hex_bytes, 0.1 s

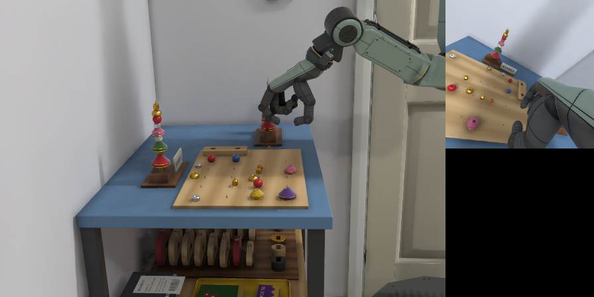R 143 295 1155, -1 100 1, -90 -1 44, 20, tips 22 29 129, 23 83 131, 8 53 89, -13 49 79. Base. Camera 1155, -1 29 96, 100 4 0

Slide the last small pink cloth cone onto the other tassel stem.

8E978088B800800800D45800800800800800800800800800800800800800800800
